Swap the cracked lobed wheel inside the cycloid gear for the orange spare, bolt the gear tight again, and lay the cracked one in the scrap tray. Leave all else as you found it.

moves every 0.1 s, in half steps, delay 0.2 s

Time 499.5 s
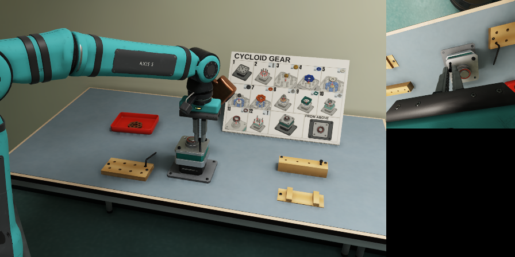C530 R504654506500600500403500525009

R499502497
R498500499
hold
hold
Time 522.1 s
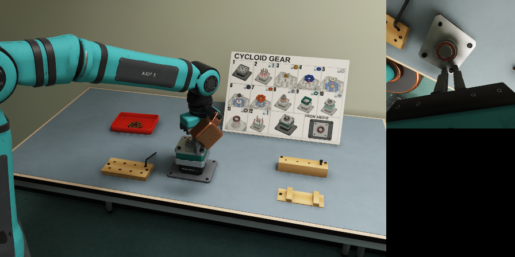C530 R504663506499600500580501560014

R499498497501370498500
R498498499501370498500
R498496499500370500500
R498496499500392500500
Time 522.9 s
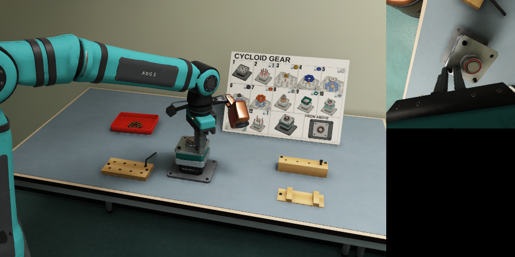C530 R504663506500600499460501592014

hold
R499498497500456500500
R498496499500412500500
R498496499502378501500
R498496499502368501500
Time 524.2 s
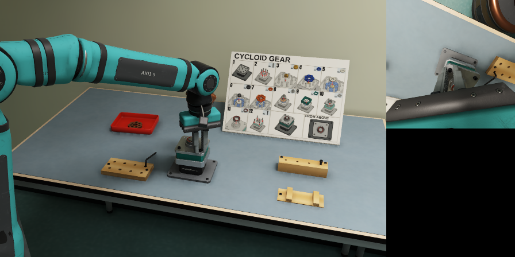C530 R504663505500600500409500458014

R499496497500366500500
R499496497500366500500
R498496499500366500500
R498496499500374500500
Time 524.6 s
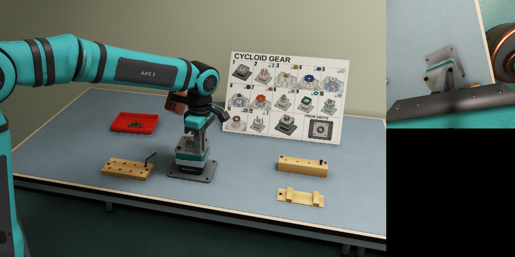C530 R504663505500600500466500406014

R498498499498410499500
hold
R498498499
R498496499500498500486
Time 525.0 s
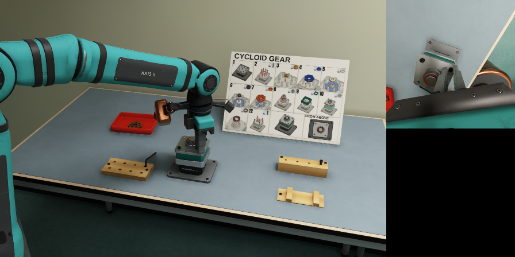C530 R504663505500600500537500407014

hold
R498496499500500500500
hold
R498496499500506500500
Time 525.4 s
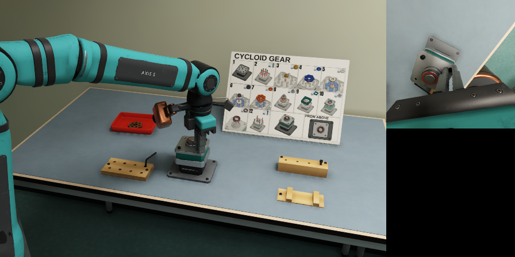C530 R504663505500600500543500410009

R498496499500544500500
R498496499500586500500
R498496499500616500500
R498496499500628500500
R496496498503630499500
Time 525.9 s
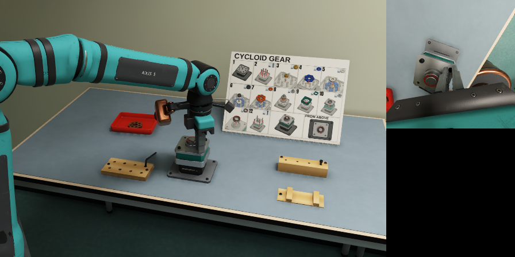C530 R504663505500600499523499403009

R496496498501632498500
R496496498501632498500
R496496498500632500500
R496496498501632498500
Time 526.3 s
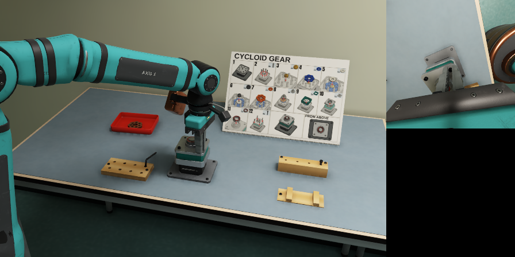C530 R504663505500600500450500414009

R496496498501632498500
R496496498501632498500
R496496498500632500500
R496496498500632500500
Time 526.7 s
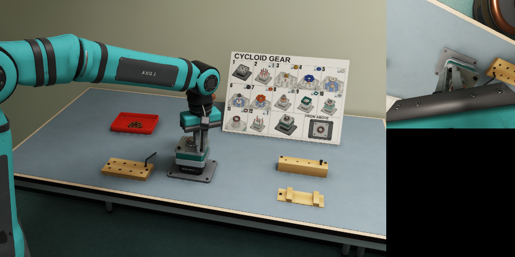C530 R504663505500600500403500474009

R496496498500632500500
R496496498500632500500
R496496498500632500500
R496498498500632500500
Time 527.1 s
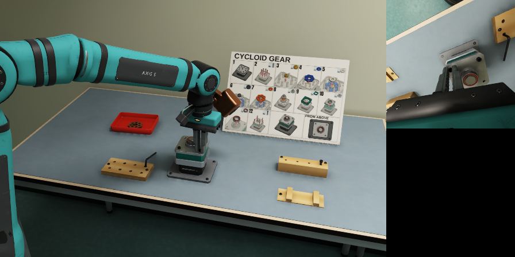C530 R504663506500600500413500549009

R496498498500632500500
R496498498500632500500
R496498498500632500500
R496498498499632502500
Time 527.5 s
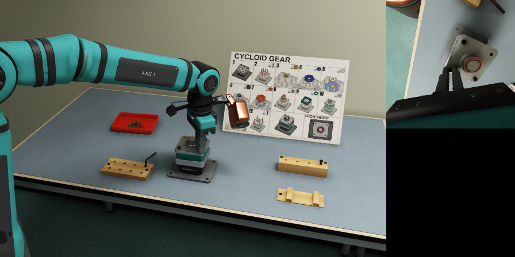C530 R504663506500600500473500596009

R496498498499632502500
R496498498499632502500
R496498498500632500500
R496498498500632500500
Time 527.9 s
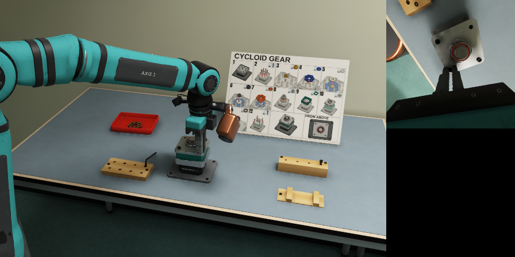C530 R504663505500600500548500588009

R496498498500632500500
R496498498501632503500
R496498498501632503500
R496498498502632501500
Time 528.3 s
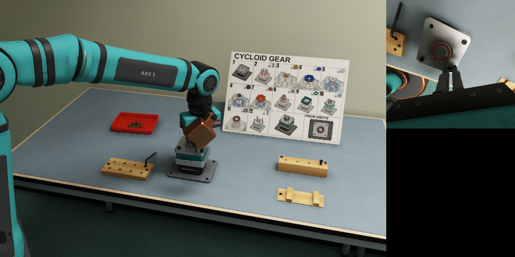C530 R504663505501600500596499528009

R496498498500626500500
R498498499500590500500
hold
hold
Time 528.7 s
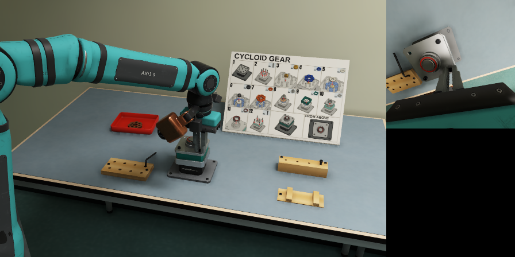C530 R504663505501600500588499453009

hold
hold
R498496499502500501500
hold
hold
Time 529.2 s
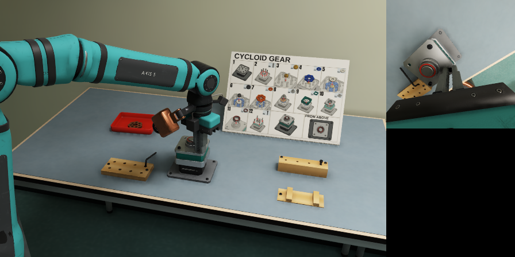C530 R504663505500600499577499436009

hold
R498496499500500500515
R498496499500500500505
hold
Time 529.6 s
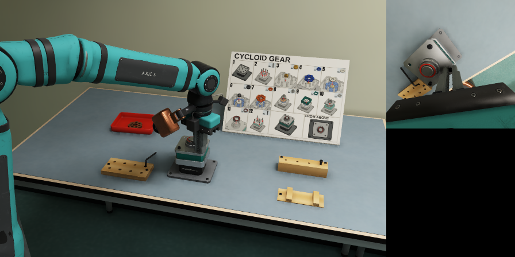C530 R504663505500600500577500436009

hold
hold
hold
R496498498501458498500
R496498498500414500500
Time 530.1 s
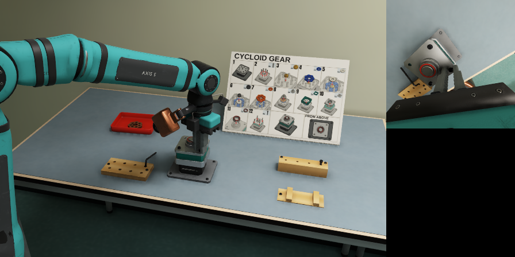C530 R504663505500600500577500436014

R496498498500380500500
R498498499500370500500
R498496499500368500500
R498496499501368498500
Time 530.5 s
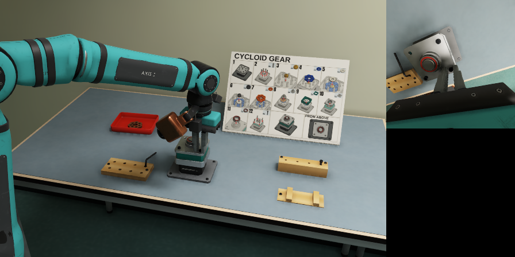C530 R504663505500600500595500470014

R498496499501368498500
R496498498501368498500
R496498498500368500500
R498498499500368500500
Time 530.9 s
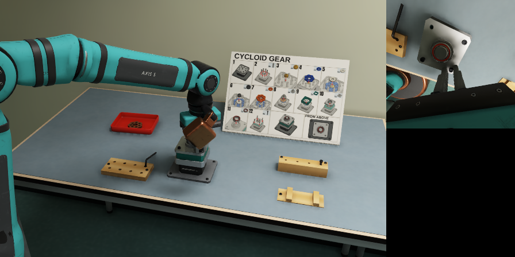C530 R504663506500600500589500545014

R499496497500368500500
R499496497501368498500
R499496497501368498500
R498498499501368498500
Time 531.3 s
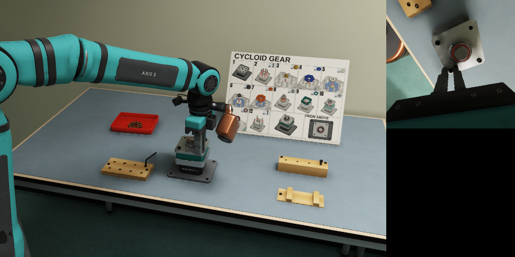C530 R504663506499600500532500595014

R498498499500368500500
R498498499500368500500
R498496499502368501500
R498496499502368501500
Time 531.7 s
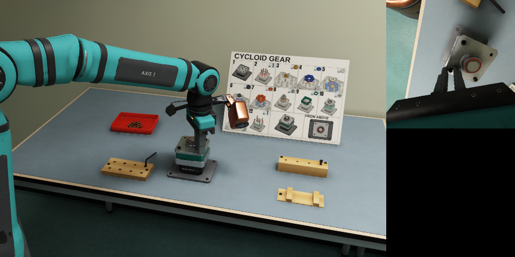C530 R504663506500600500456500590014

R498496499502368501500
R498498499500368500500
R498498499500368500500
R496498498500368500500
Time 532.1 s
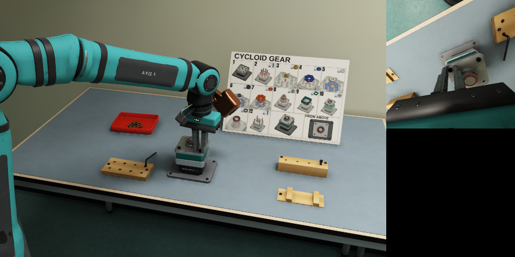C530 R504663506500600500405500533014

R497496497502368501500
R499496497502368501500
R499496497500368500500
R500498500500368500500
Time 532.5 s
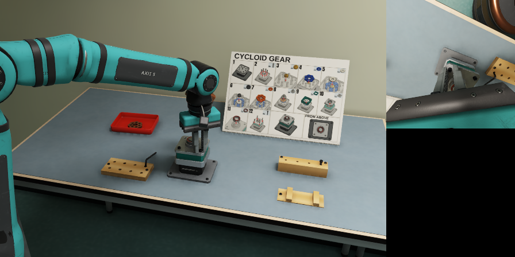C530 R504663505500600500410500457014

R498498499500368500500
R498498499499368502500
R498498499499368502500
R498496499500374500500
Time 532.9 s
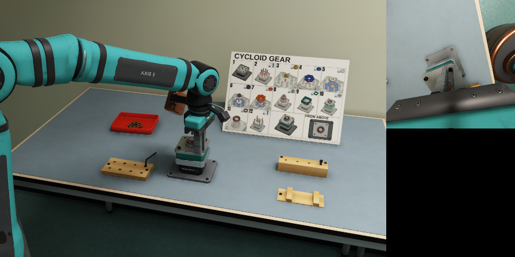C530 R504663505500600500466500406014

R498496499500410500500
hold
hold
R498498499500496500486
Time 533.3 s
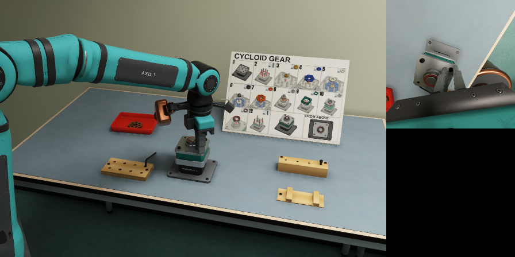C530 R504663505500600500537500407014

R496498498500500500500
hold
hold
R496498498500508500500
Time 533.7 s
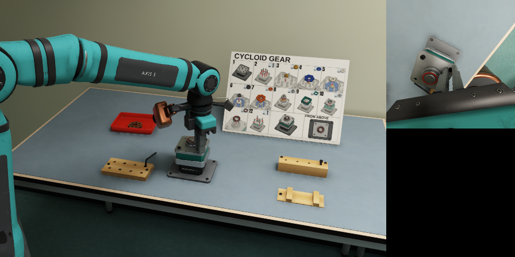C530 R504663505500600500543500410009

R498498499500544500500
R498498499500584500500
R497498501500616500500
R496498500500628500500
R496498498501632498500
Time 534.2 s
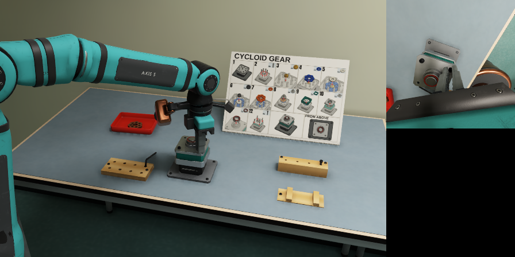C530 R504663505500600500523500403009

R496498498503632499500
R496498498503632499500
R496498498502632501500
R496498498500632500500
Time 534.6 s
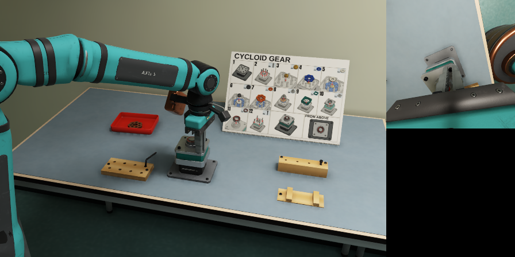C530 R504663505500600499450500414009

R497498497500632500500
R497498497500632500500
R496498498500632500500
R496498498500632500500
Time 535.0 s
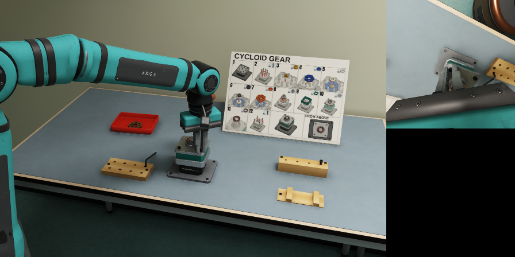C530 R504663506500600500404500474009

R496498498498632499500
R495498496498634499500
R495498497500634500500
R495498497500632500500
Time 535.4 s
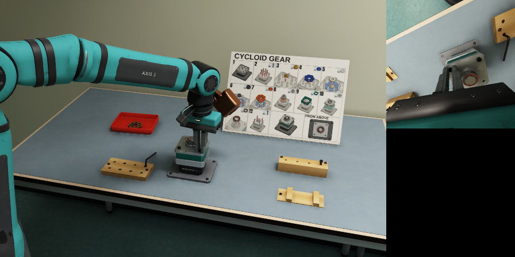C530 R504663506500600500413500549009

R495498497500632500500
R495498497499632502500
R495498497499632502500
R496498498499632502500
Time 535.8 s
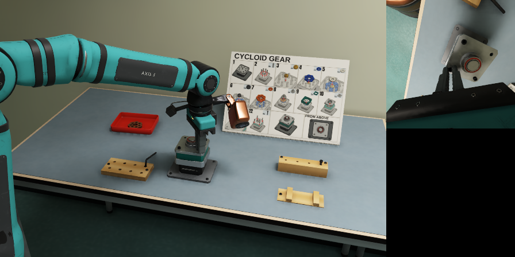C530 R504663506501600501473500596009

R496498498499632502500
R496498498499632502500
R496498498499632502500
R496498498499632502500
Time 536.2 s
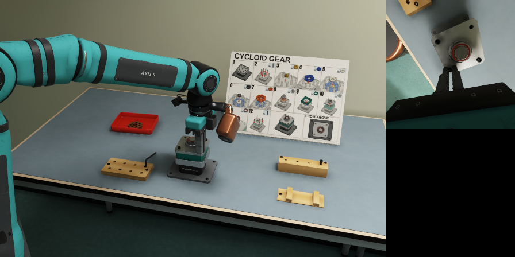C530 R504663506501600500548500588009

R497496497500634500500
R497498497500634500500
R496498498500634500500
R496498498501632503500
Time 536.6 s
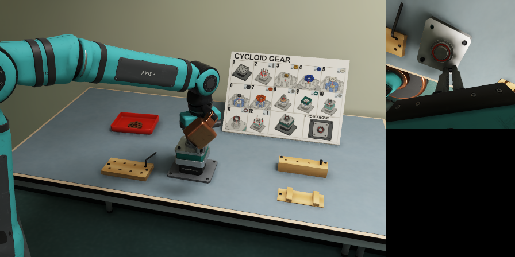C530 R504663506501600500596500529009

R496498498501624503500
R496498498501588503500
R496498498500548500500
hold
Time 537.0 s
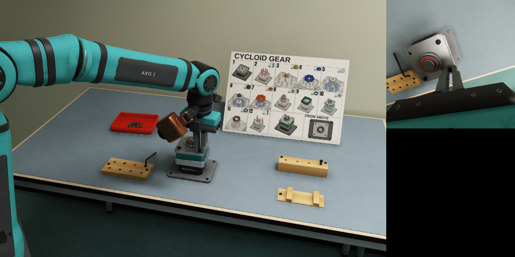C530 R504663505500600500589500454009

hold
hold
hold
R496498498502500501514
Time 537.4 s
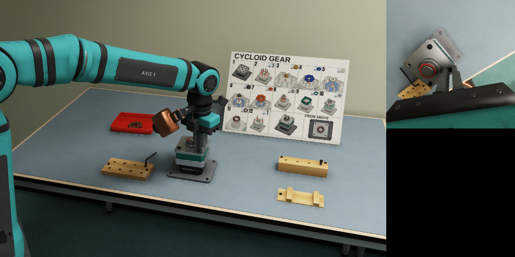C530 R504663505500600499577499436009

R496498498502500501505
hold
hold
hold
hold
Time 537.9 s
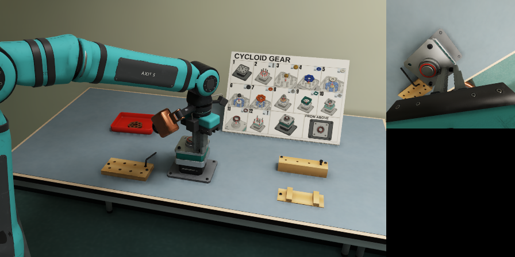C530 R504663505500600500577500436014

R498496499500476500500
R498496499500436500500
R498496499500398500500
R498498499500378500500
R498498499500372500500
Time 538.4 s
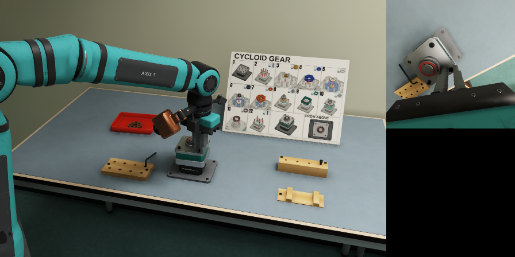C530 R504663505500600500584500446014

R498498499501370498500
R498498499501370498500
R496496498501368498500
R498496499501368498500
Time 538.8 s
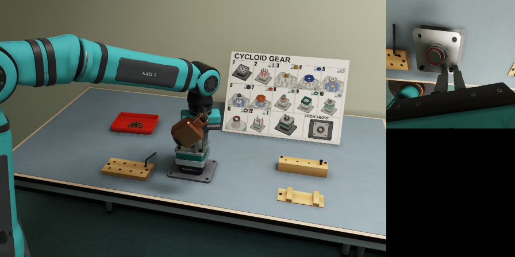C530 R504663506499600500599501516014

R498496499501370498500
R499496497501370498500
R499498497500370500500
R496498498500370500500
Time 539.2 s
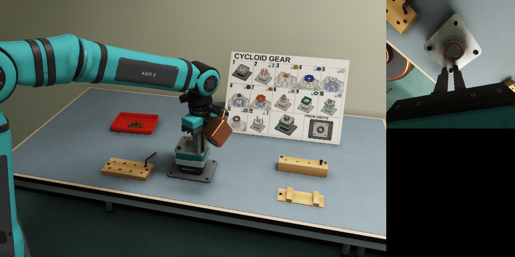C530 R504663506500600500559500581014

R498498499501370498500
R498496499501392498500
R498496499501434498500
hold
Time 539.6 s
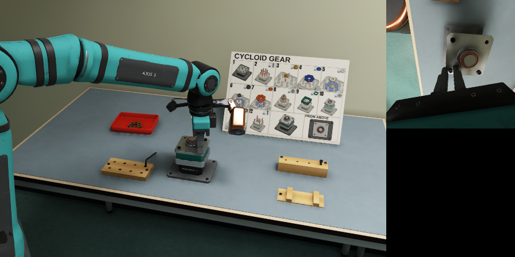C530 R504663506499600500486500599014

R498498499500492500500
hold
hold
R496492498500498500504
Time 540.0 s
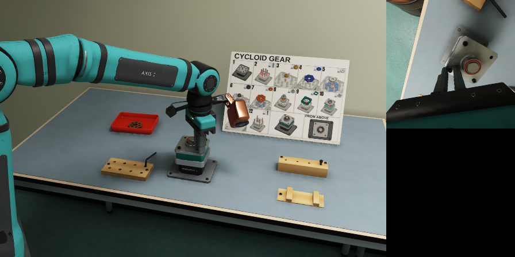C530 R504663506500600500458500591014

R497484497500492500503
R503474497500482500500
R512466497500472500500
R527466504500464500500
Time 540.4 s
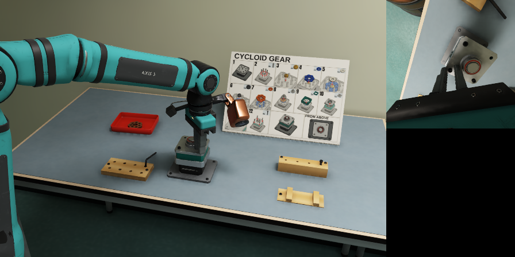C530 R504662506500600500457500590017

R543470511500458500500
R562478522502456501504
R578490532502456501500
R586496538500456500497
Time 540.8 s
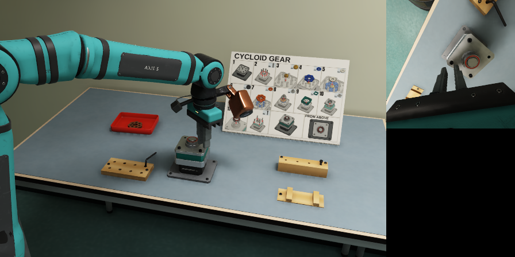C530 R508657506500600500440500580017

R589498541501454498500
R588496543501454498500
R587496540501456498500
R594500530500462500500
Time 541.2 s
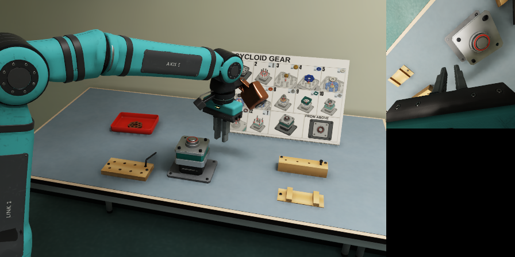C530 R522656512500600500421500562018

R603506517500470500500
R611512498500478500500
R616518487501484498500
R620522483501488498500
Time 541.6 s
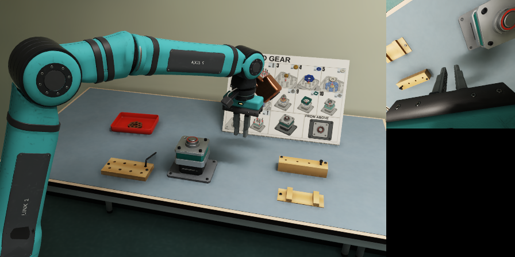C530 R538657518500600500409500542018

R623526482501490498500
R625526483500490500500
R624524480500490500500
R622524479501492498500
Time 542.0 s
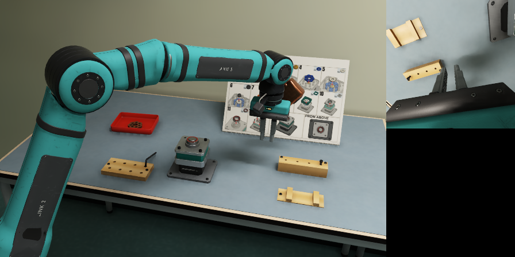C530 R558660516500600500406500534018

R619524480501492498500
R615522480501492498500
R608522481500492500500
R580522484
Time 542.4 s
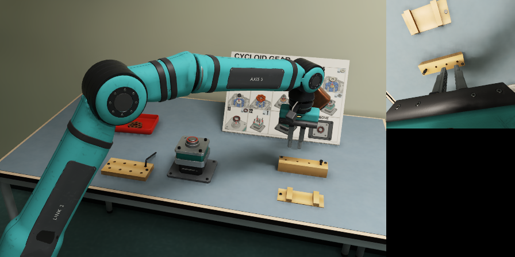C530 R579665513500600500404500529018

R552522487
R530522492499498497500
R522520495
R517518497
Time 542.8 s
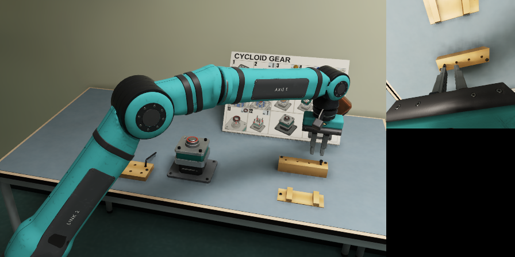C530 R595670511499600500403499525018

R512512497
R505506498
hold
hold
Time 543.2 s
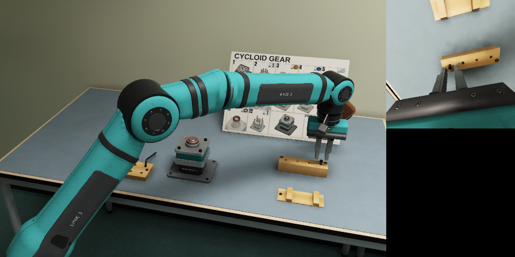C530 R598673510500600500403500525018

hold
R499502497500500500503
R497508497502500501497
R497510497
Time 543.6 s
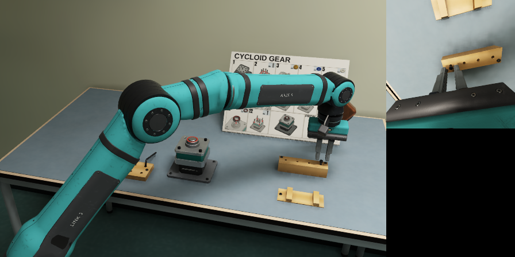C530 R599674510500600500403500525020

R497510497
hold
hold
hold
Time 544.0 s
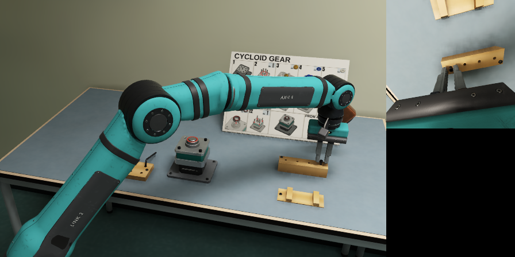C530 R599676510500600500403500525015

hold
hold
hold
R498496499500500500485
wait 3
